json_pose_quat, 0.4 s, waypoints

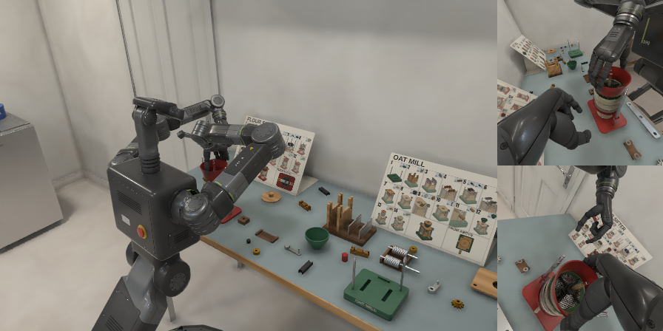R 374 130 225, -3 1 -100, 91 42 -2, 96, tips 16 -17 121, 21 109 122, 4 104 126, -12 101 122, -28 101 104. L 500 235 227, -48 -3 -88, -5 100 -1, 23, tips 15 -20 125, 15 -73 126, 7 -44 74, -10 -40 66, -21 -39 60. Base. Camera -559 -1059 991, 61 64 -46, 70 -71 -6
{"right": {"position": [0.374, 0.130, 0.225], "rotation": [0.013, -0.539, -0.842, 0.003], "gripper": 0.096, "thumb": [0.016, -0.017, 0.121], "index": [0.021, 0.109, 0.122], "middle": [0.004, 0.104, 0.126], "ring": [-0.012, 0.101, 0.122], "little": [-0.028, 0.101, 0.104]}, "left": {"position": [0.500, 0.235, 0.227], "rotation": [0.247, 0.025, -0.969, 0.010], "gripper": 0.023, "thumb": [0.015, -0.020, 0.125], "index": [0.015, -0.073, 0.126], "middle": [0.007, -0.044, 0.074], "ring": [-0.010, -0.040, 0.066], "little": [-0.021, -0.039, 0.060]}, "base": [0.000, 0.000, 0.000]}

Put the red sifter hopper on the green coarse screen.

{"right": {"position": [0.374, 0.131, 0.221], "rotation": [0.009, -0.539, -0.842, 0.000], "gripper": 0.094, "thumb": [0.013, -0.006, 0.123], "index": [0.019, 0.098, 0.125], "middle": [0.005, 0.094, 0.126], "ring": [-0.011, 0.097, 0.123], "little": [-0.027, 0.101, 0.104]}, "left": {"rotation": [0.246, 0.025, -0.969, 0.010]}}
